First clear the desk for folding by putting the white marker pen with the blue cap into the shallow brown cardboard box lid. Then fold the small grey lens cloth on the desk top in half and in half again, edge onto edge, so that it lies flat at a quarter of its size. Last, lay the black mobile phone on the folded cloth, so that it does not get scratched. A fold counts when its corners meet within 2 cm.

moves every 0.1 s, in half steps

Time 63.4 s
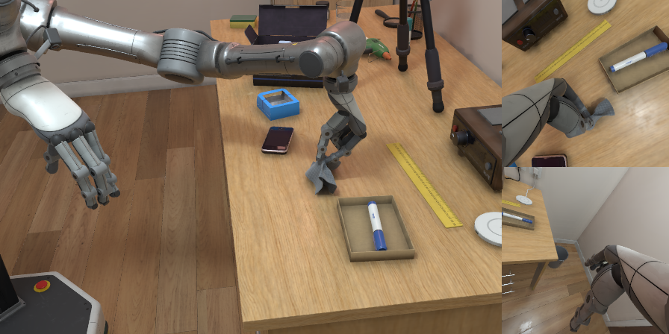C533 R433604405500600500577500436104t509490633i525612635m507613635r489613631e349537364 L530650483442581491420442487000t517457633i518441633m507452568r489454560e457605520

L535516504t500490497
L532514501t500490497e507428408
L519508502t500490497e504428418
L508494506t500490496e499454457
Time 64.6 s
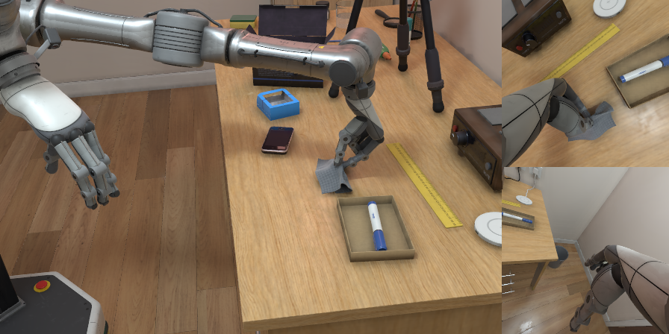C533 R433604405500600500577500436104t509490633i525612635m507613635r489613631e349537364 L538654484444582491419443487000t517457633i518441634m507452568r489454560e459590504

L504502505502500484500t500490496e497556560
L513504510504500475500t500490496
L520506507504500471500t500490496
L524510505504500468500t500490497
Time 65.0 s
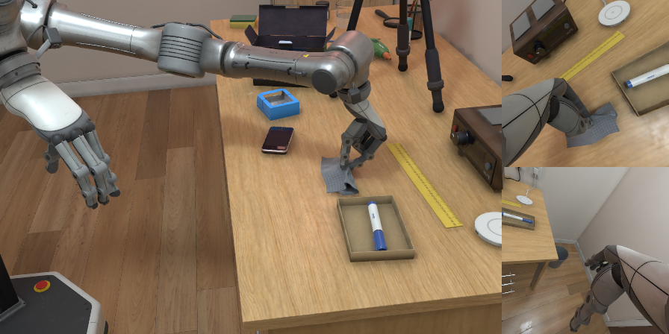C533 R433604405500600500577500436104t509490633i525612635m507613635r489613631e349537364 L542656485458590494411457485000t517457633i518441634m507452568r489454560e458602518

L526512505503500470500t500490497
L526514505502500471500t500490497
L525512504502500474500t500490496
L519510504503500480500t501490496i502509497
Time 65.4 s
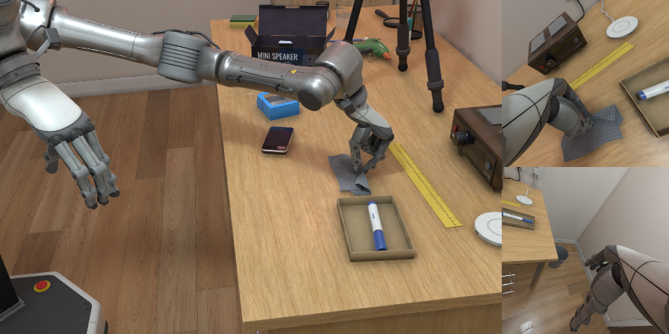C533 R433604405500600500577500436104t509490633i525612635m507613635r489613631e349537364 L550659486477597496404477485000t517457633i518440634m507452568r489454560e456608524

L512506501502500487500t501490496
Lt500490497
L497498500t500491497i501510497
Lt501490497
Lt500490496
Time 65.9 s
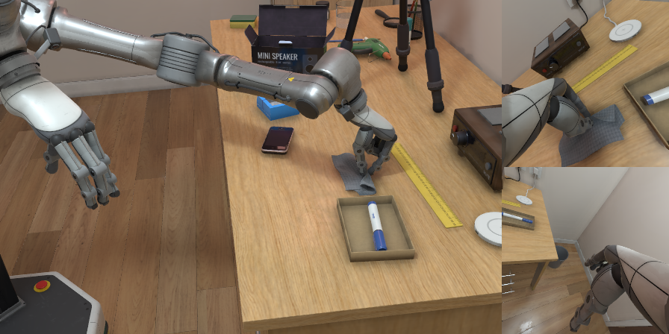C533 R433604405500600500577500436104t509490633i525612635m507613635r489613631e350537364 L552660487483598498403483485000t517457633i518441634m507452568r489454560e455609524

Lt501489496i502510496
Lt501489496
Lt501489496
L494494501t501489496
Lt501489496
Lt501489496
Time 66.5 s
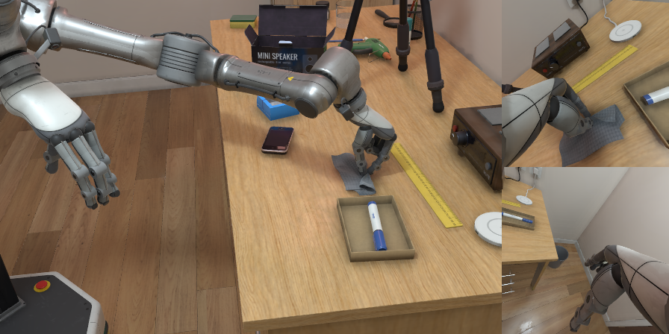C533 R433604405500600500577500436104t509490633i525612635m507613635r489613631e349537364 L552660487483598497403483485000t517457633i519441634m507452568r489454560e455609525

L497498500t501489496
Lt501489496
Lt500493497i500506497m500500502r500500502
Lt499504500i499497500m500500504r500501506
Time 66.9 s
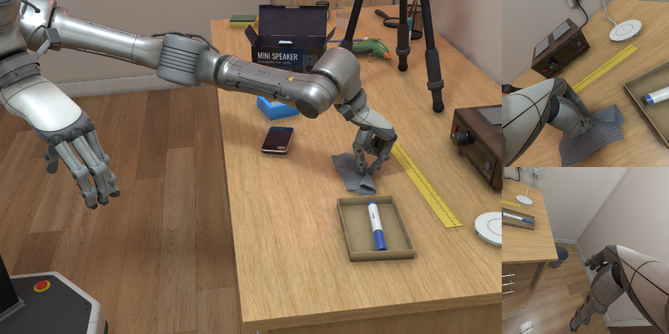C533 R433604405500600500577500436104t509490633i525612635m507613635r489613631e350537364 L552660487483598497403483485000t517457633i518441634m507452569r489454561e455609525

Lt498513501i498488501m500500507r500503510
Lt497515501i498486501m499501510
Lt498511501i499489501r500501505
Li499496500m500501504r500500502
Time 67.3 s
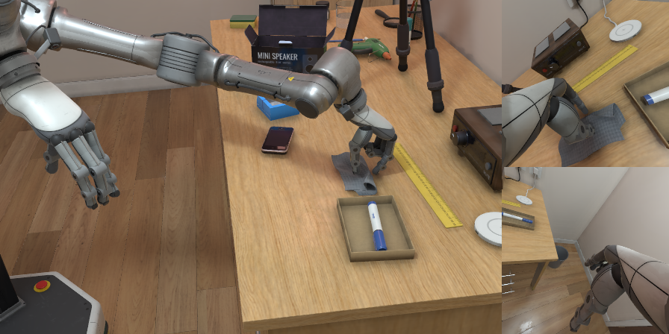C533 R433604405500600500577500436104t509490633i525612635m507613635r489613631e350537364 L552660487483598497403483485014t515471634i516428635m507453578r489457570e455609525

Lt500501500m500500502
hold
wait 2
L506482502
L515468504500500497500
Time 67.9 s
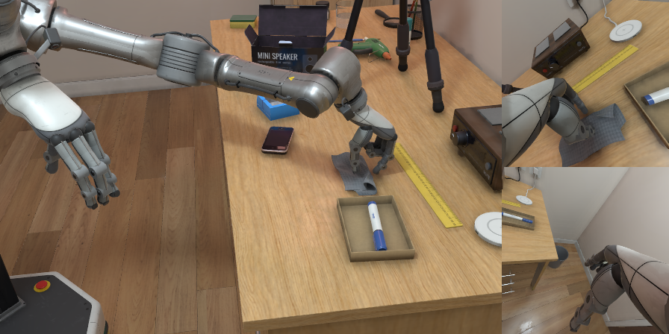C533 R433604405500600500577500436104t509490633i525612635m507613635r489613631e350537364 L553659487483598497403483485015t515471634i516427635m507453580r489457571e456608524

L512466501501502488500
L504468501502504477500
L496472502504504468500
L492474501505506466500
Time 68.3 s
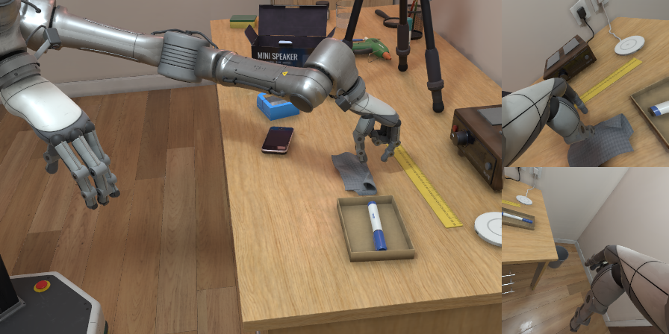C533 R433604405500600500577500436104t509490633i525612635m507613635r489613631e350537364 L555653487497600500401497486015t515471634i516427635m507453580r489457571e455610531

L488476499504506468500
L491478498502504471500
L494486498501504478500
L494490498501502486500
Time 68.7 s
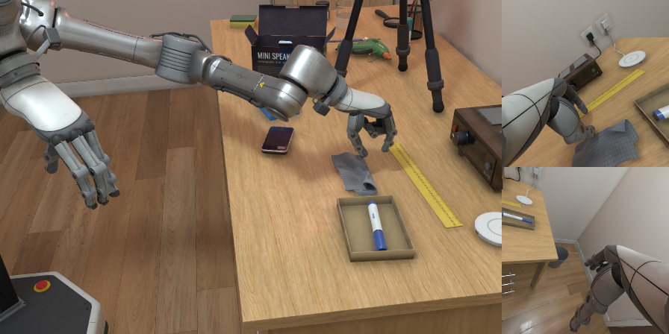C533 R433604405500600500577500436104t509490633i525612635m507613635r489613631e349537363 L555649487518598502402518490015t515471634i516427635m507453580r489457571e452614540

L496492499500502493500
hold
hold
L496498499
Lt499503500i500497500
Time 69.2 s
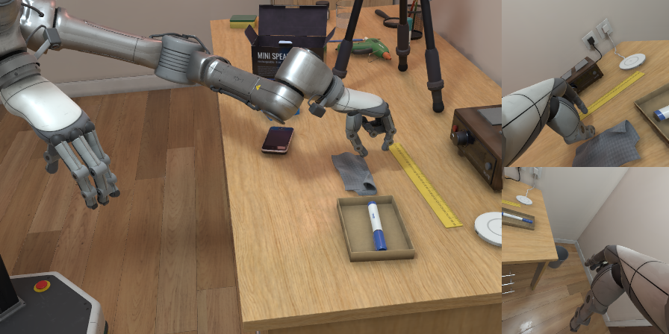C533 R433604405500600500577500436104t509490633i525612635m507613635r489613631e350537364 L555648487521598502403521491015t515472634i516427635m507453580r489457571e451615541

L496500492499498504500t499506500i500494500e506492485
L493502482500498510500t499507500i500493500
L492506471499498514500
L491508461497496520500
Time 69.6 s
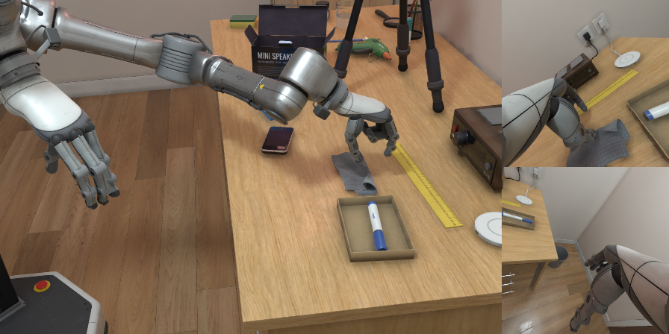C533 R433604405500600500577500436104t509490633i525612635m507613635r489613631e350537364 L554650483512599501401513489026t514478634i516420635m507453580r489457571e453613537

L490514460498496523500
L489518464497496520500
L491530476499498512500
L492538487
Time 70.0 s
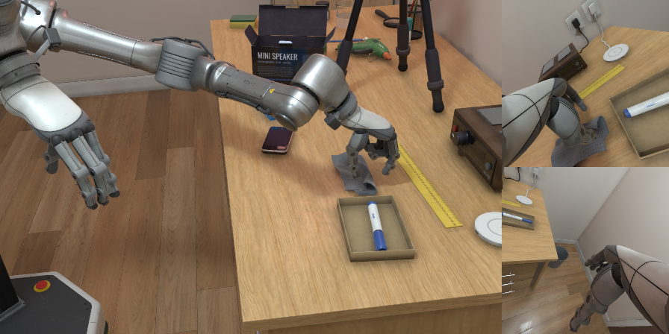C533 R433604405500600500577500436104t509490633i525612635m507613635r489613631e350537364 L552655476500600500401500487026t514479634i516420635m507453580r489457571e454612526

L495534496
L496524499
L497512500
L497502500
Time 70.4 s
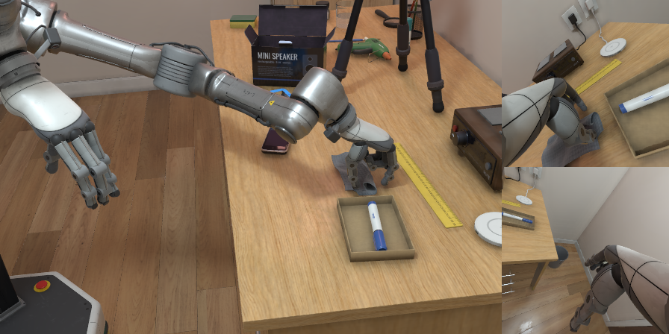C533 R433604405500600500577500436104t509490633i525612635m507613635r489613631e350537364 L552661476500600500401500487026t514479634i516420635m507453580r489457571e453615525

hold
hold
L497496508t500498500
L496496512t501496500i500504500
Lt501495500
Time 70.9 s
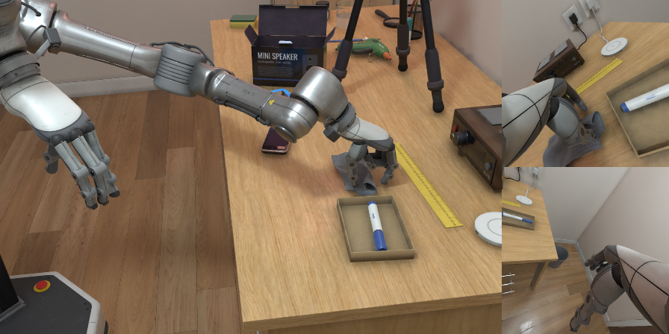C533 R433604405500600500577500436104t509490633i525612635m507613635r489613631e350537364 L552661477500600500401500487024t514477634i516420635m507453580r489457571e453615526

Lt501496500
Li500504500
Lt500497500i500503500m500500499
Lt500501500i500499500m500501500
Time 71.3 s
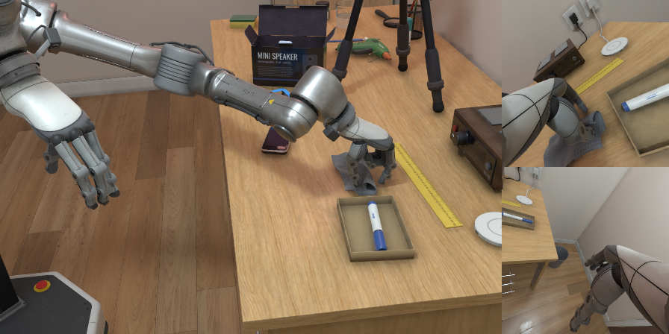C533 R433604405500600500577500436104t509490633i525612635m507613635r489613631e350537364 L552661477500600500401500487017t515473634i516425635m507453580r489457571e453615526

Lt500501500i500499500m500501500
Lt500495499i500505499m500500499r500500499
Lt500499500i500500501m500499500r500500501
Li500499500
L497498500t500495499i500504499m500500499r500500499
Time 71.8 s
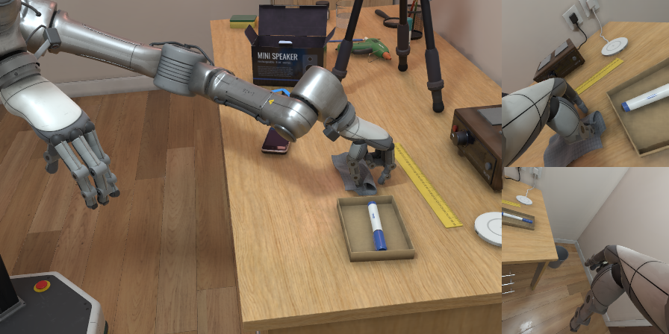C533 R433604405500600500577500436104t509490633i525612635m507613635r489613631e350537364 L552661477500600500401500487017t515471634i517425636m507453580r489457572e453615526

Lt500500501i500502500m500500501r500500499
Lt500498500i499503500r501500500
Lt500502501i500499501m500500501r500500501
Lt500495499i500504499m500500499r500500499
Lt500499500i500501500m499500500r499500500
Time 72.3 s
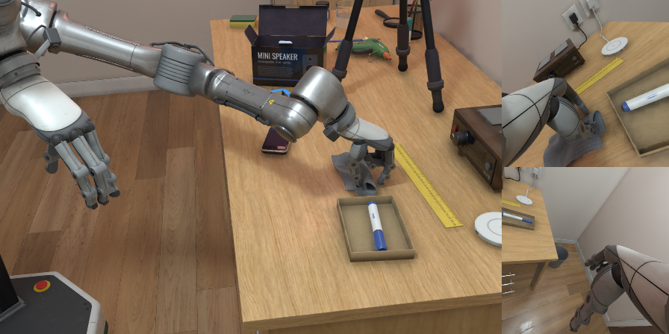C533 R433604405500600500577500436104t509490633i525612635m507613635r489613631e350537364 L552661477500600500401500487013t515469634i517427635m507453580r489457571e453615526

Lt500498500i500504500
Lt500498501m500500501r500500501
Lt500498500i500504500
Lt500496499i500503499
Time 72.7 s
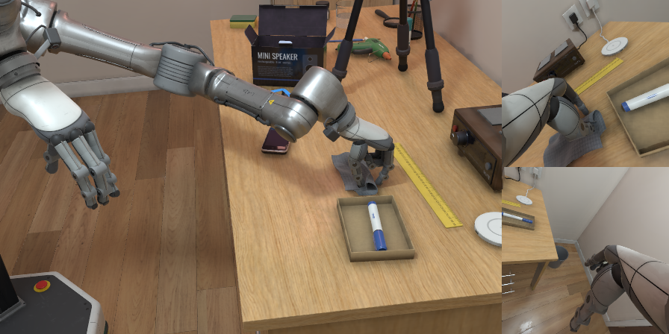C533 R433604405500600500577500436104t509490633i525612635m507613635r489613631e350537364 L552661477500600500401500487008t516466635i517431635m507453580r489457571e453615526

Lt501492498i501508498m500500497r500500497
Lt500497500i500502500m500499500r501500500
Lt500498501i500501501m500500501r500500501
Lt500500501i500500501
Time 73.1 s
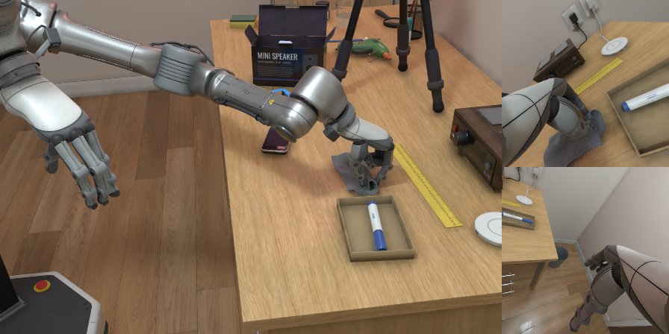C533 R433604405500600500577500436104t509490633i525612635m507613635r489613631e350537364 L552661477500600500401500487002t516462634i517434635m507453580r489457571e453615526

Lt500497500i500503500
Lt501495500i500504500
Li500504500
Lt500496500i500504500
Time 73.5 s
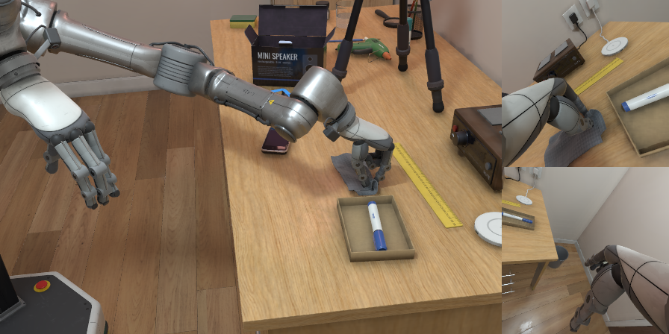C533 R433604405500600500577500436104t509490633i525612635m507613635r489613631e350537364 L552661477500600500401500487000t517457634i517439635m507453581r489457572e453615526

Lt501496500i501504500
Lt501496500i501504500
Lt501495500i501505500
Lt501494500i500506499
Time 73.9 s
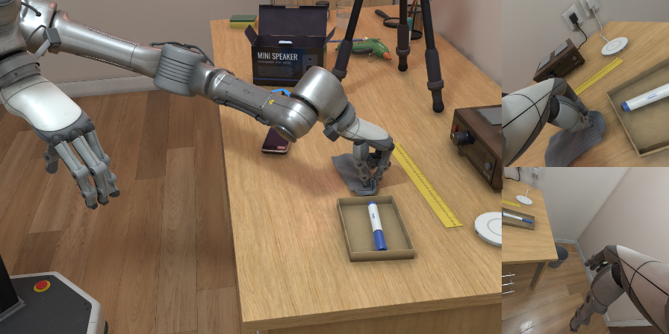C533 R433604405500600500577500436104t509490633i525612635m507613635r489613631e350537364 L552661477500600500401500487000t517456635i518440637m507453581r489457572e453615526

Li501508498
Lt501494498i501507498
Lt501488496i502513496m500500498r500500498
L497496500t502483494i503518494m500500496r500500497
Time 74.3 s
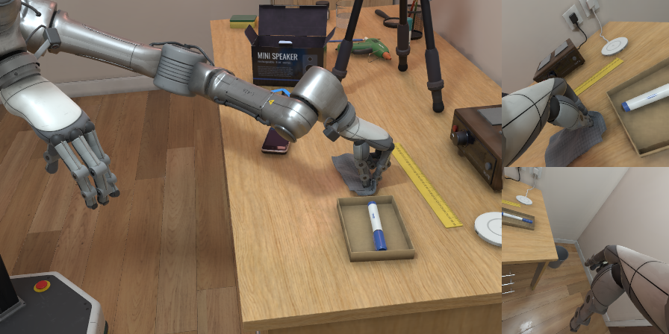C533 R433604405500600500577500436104t509490633i525612635m507613635r489613631e350537364 L552661477500600500401500487000t517457636i517441637m507453579r489456571e453615526

L506496502500500503500t502480493i503519493r500500497
L515496504500500507500t502480493m500500496r500500497
L520496503500500507500t502480493m500500497r500500497
L520494503498500506500t502480493i503519493m500500497r500500497
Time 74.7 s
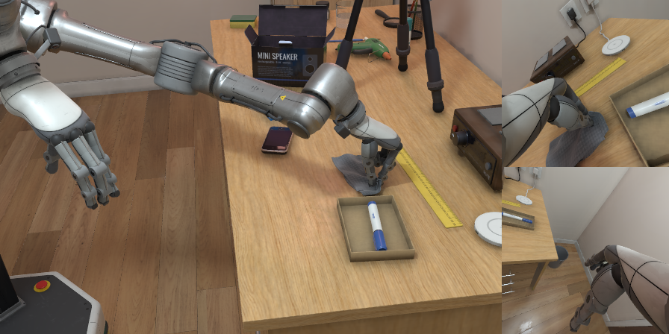C533 R433604405500600500577500436104t509490633i525612635m507613635r489613631e350537364 L556661477496600500401496487000t517456636i517442636m507453575r489456567e454612521

L516496502499500504500t502480493m500500497r500500497
L513496502500500503500t502480493m500500497r500499497
Lt502480493m500500497r500499497
Lt502480493m500500497r500499497
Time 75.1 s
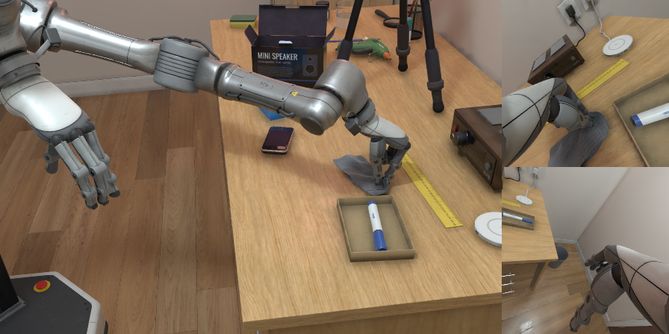C533 R433604405500600500577500436104t509490633i525612635m507613635r489613631e350537364 L558661478493600499401493487000t517457636i517442636m507453571r489455563e456608514

Lt502480493m500500497
Lt502480493m500499498r500499498
Lt502480493m500499498
Lt502480493m500498499r500498499
Lt502480493m500499499
Lt502480493
Lt502480493
Lt502480493
Lt502480493
Lt502480493
Lt502480493
Lt502480493
Lt502480493
Lt502480493
Lt502480493
Lt502480493
Lt502480493
Lt502480493
Lt502480493
Lt502480493
Lt502480493
Lt502480493
Lt502480493
Lt502480493
Lt502480493
Lt502480493
Lt502480493
Lt502480493
Lt502480493
Lt502480493
Lt502480493
Lt502480493
Lt502480493
Lt502480493
Lt502480493
Lt502480493
Lt502480493
Lt502480493
Lt502480493
Lt502480493
Lt502480493
Lt502480493
Lt502480493
Lt502480493
Lt502480493
Lt502480493
Lt502480493
Lt502480493
Lt502480493
Lt502480493
Lt502480493
Lt502480493
Lt502480493
Lt502480493
Lt502480493
Lt502480493
Lt502480493
Lt502480493
Lt502480493
Lt502480493
Lt502480493
Lt502480493
Lt502480493
Lt502480493
Lt502480493
Lt502480493
Lt502480493
Lt502480493
Lt502480493
Lt502480493
Lt502480493
Lt502480493
Lt502480493
Lt502480493
Lt502480493
Lt502480493
Lt502480493
Lt502480493
Lt502480493
Lt502480493
Lt502480493
Lt502480493
Lt502480493
Lt502480493
Lt502480493
Lt502480493
Lt502480493
Lt502480493
Lt502480493
Lt502480493
Lt502480493
Lt502482494i503517494m500500501
Lt501491496i502508497m500501505r500502504
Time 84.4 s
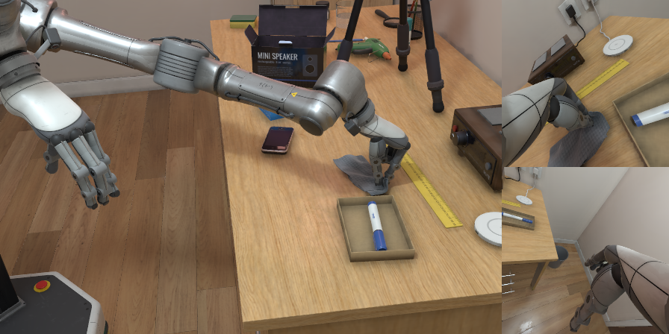C533 R433604405500600500577500436104t509490633i525612635m507613635r489613631e350537364 L558661478493600499401493487000t517457636i518442636m507451568r489453560e456608515

Lt500503498i500497499m500502508r500503508
Lt499508499i499493499m500501507r500503510
Lt499509499i499492499m500500507
Lm500500502
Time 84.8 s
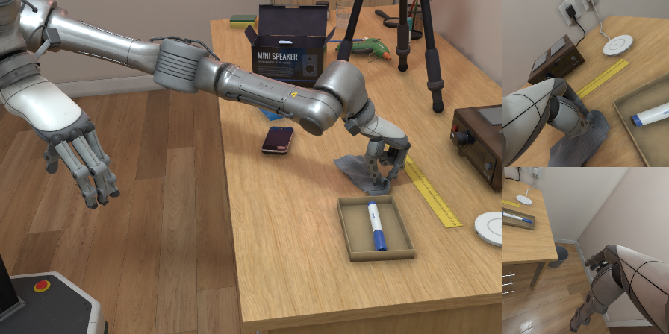C533 R433604405500600500577500436104t509490633i525612635m507613635r489613631e350537364 L558661478493600499401493487002t516463634i517436635m507453576r489457570e456608515

Lt500502500i500498500m500500502
Lm500500502
L499496502500500497500
L506498502502500491500
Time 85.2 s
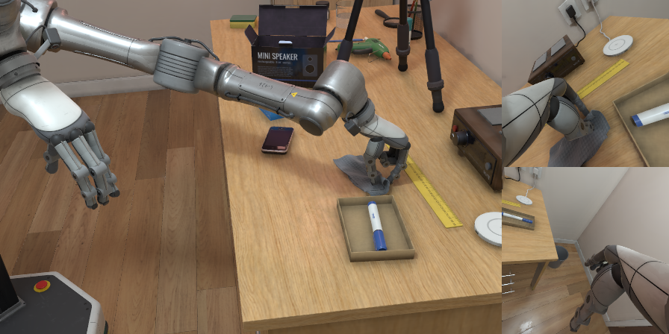C533 R433604405500600500577500436104t509490633i525612635m507613635r489613631e350537364 L559661478494600499401494487005t516465634i517434635m507453579r489457571e456608515

L513496502501500486500
L518488503502500481500
L510470507502502481500t499503500i499497500
L490446517500510483500t499505500i499495500
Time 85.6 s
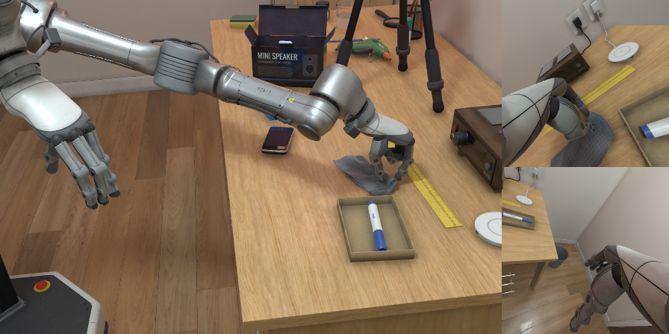C533 R433604405500600500577500436104t509490633i525612635m507613635r489613631e350537364 L563658479506600501401506488006t516465634i517434635m507453580r489457571e455610518

L469438532501516486500e495506604
L455450541500522490500
L451466539500524497500
L461478529500520500500
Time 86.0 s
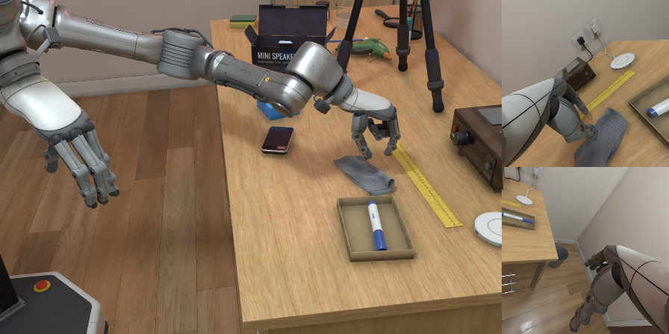C533 R433604405500600500577500436104t509490633i525612635m507613635r489613631e349537364 L555648486514599500401514502012t515469634i516430635m507453580r489457571e453611541

L475486516500512500500
hold
L496496502499502502500
hold
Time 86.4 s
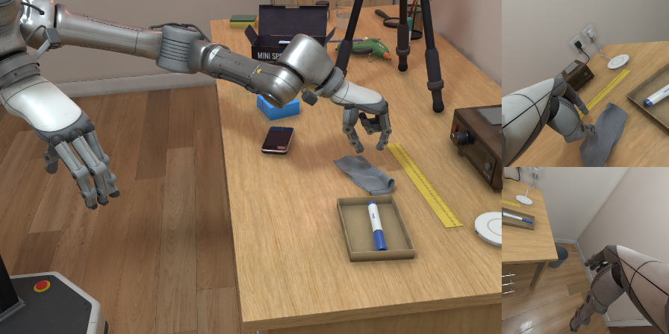C533 R433604405500600500577500436104t509490633i525612635m507613635r489613631e349537363 L553647488514599499401514508012t515470634i516430635m507453580r489457571e451611547

hold
Lt500501500i500498501m500500501
Lt499508502i500489503m499499508
Lt496522502i501476502m498490532
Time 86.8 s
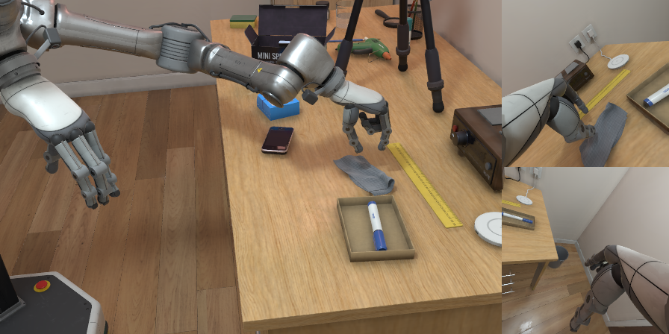C533 R433604405500600500577500436104t509490633i525612635m507613635r489613631e350537364 L553647488514599499401514508020t514474636i516422638m507453585r489457571e451611547

Lt495533500i504469500m498464550
Lt495532497i508471497m498442544
L496496499i507481497m502448523
Li505491498m502468504
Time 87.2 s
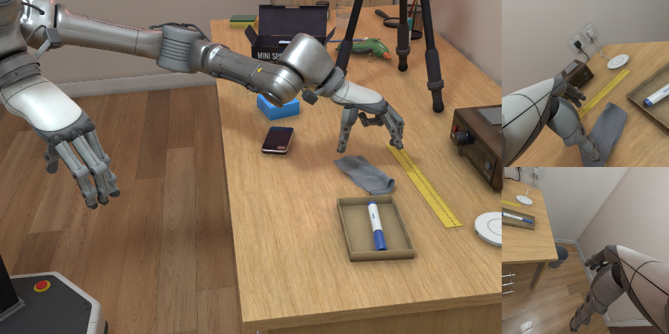C533 R433604405500600500577500436104t509490633i525612635m507613635r489613631e350537364 L553647488514599499401514508100t509508634i524389635m506396636r489457571e451611547

Lm502487499
hold
L497498500500502500500t501496500i501503500m500505500
L497498500500508500500t501493501i500507501m500510501
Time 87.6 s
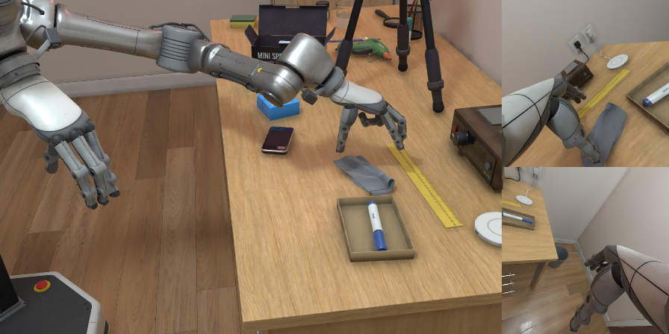C533 R433604405500600500577500436104t509490633i525612635m507613635r489613631e349537364 L553647488514599499401514509100t509507634i526390635m507391635r489457571e451611547

L497498500502516501500t502490500i500509500m500512500
L497498500502524504500t502490500i500510500m500511500
L496500502502530504500t502489500i500510500m500511500
L494500501502534504500t502490500i500510500m500511500
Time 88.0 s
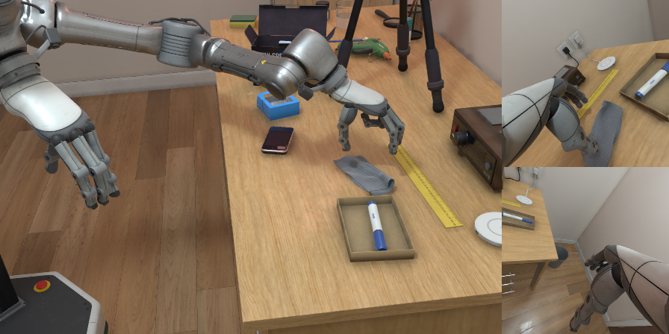C533 R433604405500600500577500436104t509490633i525612635m507613635r489613631e349537364 L552648488511599498404511525077t511496634i525401635m507404635r489457571e451608549

L494500501502536507500t502489500i500511500m500511500
L497500500502536507500t502489500i500511500m500511500
L497500500502536507500t502489500i500511500m500505500
L496502499502536507500i500505500m500505500
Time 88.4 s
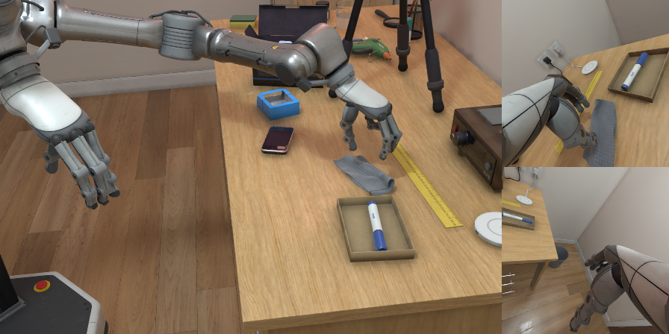C533 R433604405500600500577500436104t509490633i525612635m507613635r489613631e349537363 L552649488505600498416505553048t513481634i525417636m507417635r489457571e453604550

L496500499502536507500t500498500i500505500m500503500
L494502501502536507500t500502500i500501500m501500500
L494504501504536505500t500497500i500504500m500502500
L496510499503538502500t500500501i500501500m500501500
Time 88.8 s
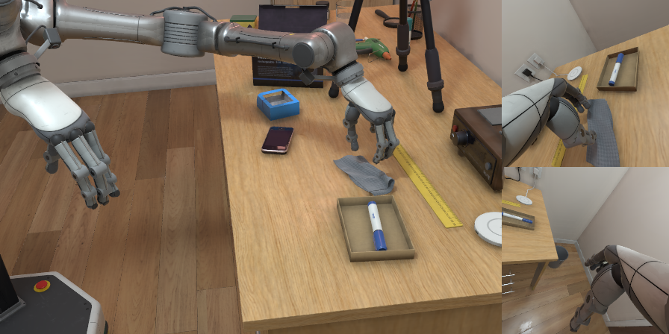C533 R433604405500600500577500436104t509490633i525612635m507613635r489613631e349537364 L551651488501600500433501574044t514479634i525420636m507419635r489457571e455601545

L496512499502536501500t500499500m500501500
L494514501500532500500t500499500
L494514501500526500500
L496510499500518500500t500499500
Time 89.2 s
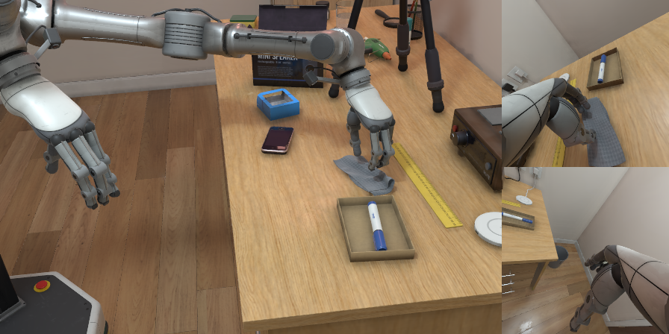C533 R433604405500600500577500436104t509490633i525612635m507613635r489613631e349537364 L551654488500600499451501587042t514478634i525420636m507420635r489457571e457600537

L496504499500510500500
Lm500501500
L494496501500502500500
hold
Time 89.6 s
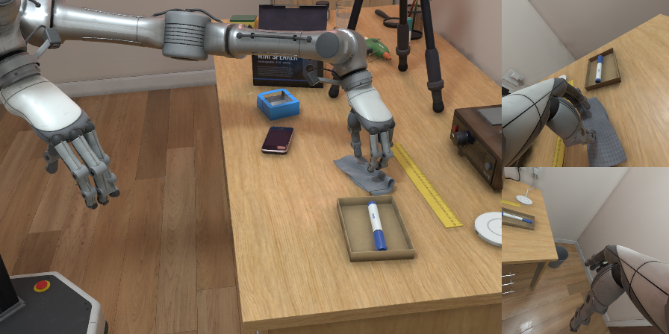C533 R433604405500600500577500436104t509490633i525612635m507613635r489613631e349537363 L551655488500600499454501589042t514478634i525420636m507421635r489457571e457599535

hold
L496510499
L496524499498500499500
L494528501497500498500
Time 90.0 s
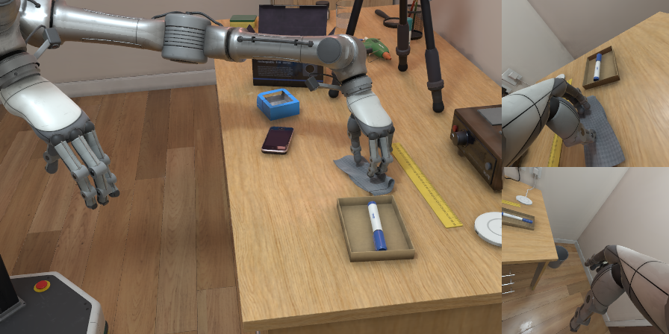C533 R433604405500600500577500436104t509490633i525612635m507613635r489613631e349537363 L551659488500600498454501589042t514478634i525420636m507421635r489457571e457600533

L494522501497498498500
L494510501
hold
hold
hold
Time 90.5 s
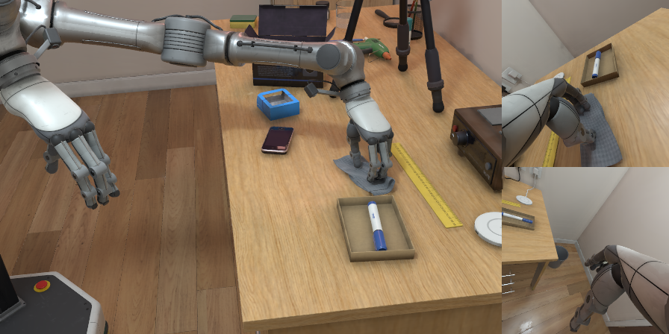C533 R433604405500600500577500436104t509490633i525612635m507613635r489613631e349537363 L551661488501600497454503589042t514478634i525420636m507421635r489457571e457602533

hold
hold
L493496500
hold
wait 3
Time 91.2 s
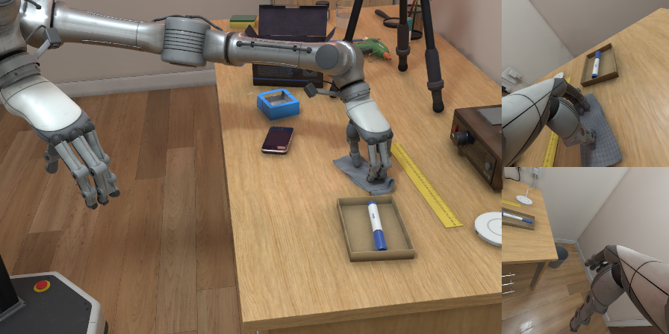C533 R433604405500600500577500436104t509490633i525612635m507613635r489613631e349537363 L551661488501600497454503589042t514478634i525420636m507421635r489457571e457602534

L496498499
L496500499
hold
L494500501t500499500i500501500
Lt500493499i500504499m500503499r500500499
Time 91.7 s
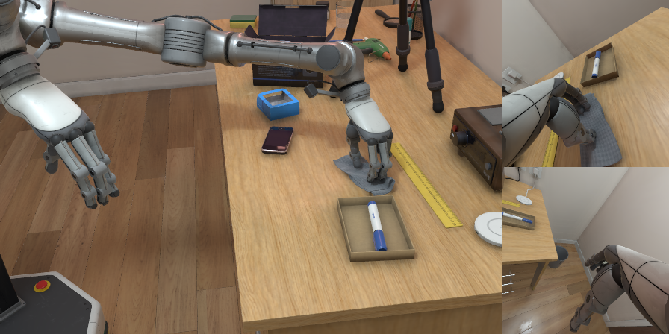C533 R433604405500600500577500436104t509490633i525612635m507613635r489613631e349537364 L551661488501600497454503589042t514478634i525420636m507421635r489457571e457602533

L493502500t501488498i500506499m500506499r500500497
L494502498t501486497i499507499m500507498
Lt500491498r500500497
L496500499t499498500i500503500m500502500r500500497
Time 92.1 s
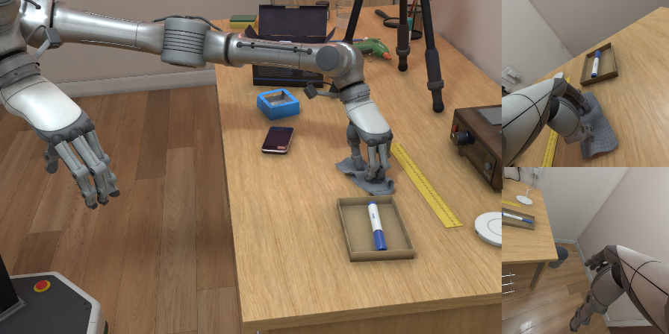C533 R433604405500600500577500436104t509490633i525612635m507613635r489613631e350537364 L551662488501600497454503589022t516465632i525427634m507428633r489457568e457602533

Lt499503501i501501500r500500497
L494500501r500500497
L494502501t499504502m500500501r500499498
Lt499504502i500499501r500499500
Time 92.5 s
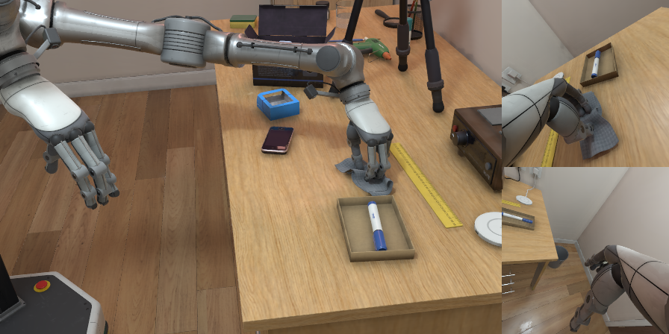C533 R433604405500600500577500436104t509490633i525612635m507613635r489613631e350537364 L551662488501600497454503589022t516466632i526428634m507428634r489456565e457602533

Lt499505502r500499502
Lt499504501
Lt499504501r500500502
Lt499506501i500499500m500498500r500501503
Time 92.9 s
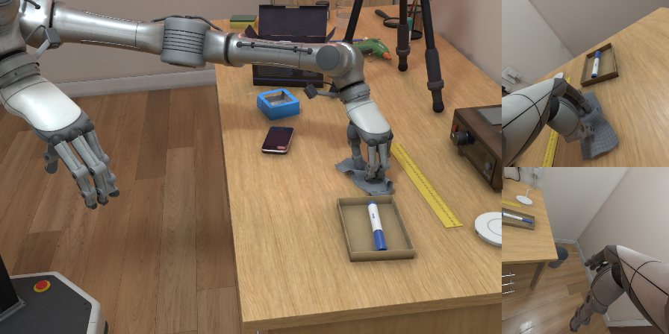C533 R433604405500600500577500436104t509490633i525612635m507613635r489613631e350537364 L551662488501600497454503589023t516466633i525427635m507428635r489455567e457602533

Lt499508501i500497500m500497500r500501504
Lm500496500r500501504
Lt499508501i500497500
Lt499508501
L494506501t499506501i500501500m500501500
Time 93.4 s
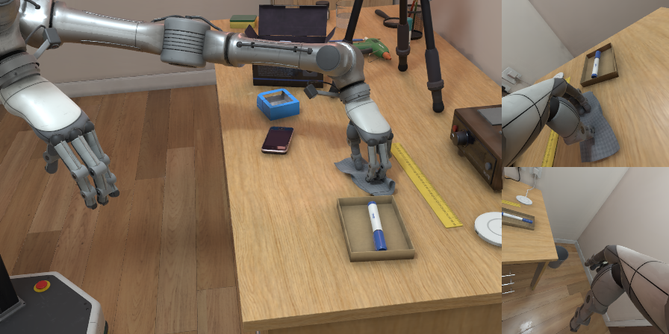C533 R433604405500600500577500436104t509490633i525612635m507613635r489613631e350537364 L551662488501600498454503589031t515471633i525424635m507424635r489457571e457602533

Lt500500501
Lt500494499i500504499m500503499r500500498
Lt501488498i499506499m500505499r500500497
L494504501t501487497m499505498r500500497
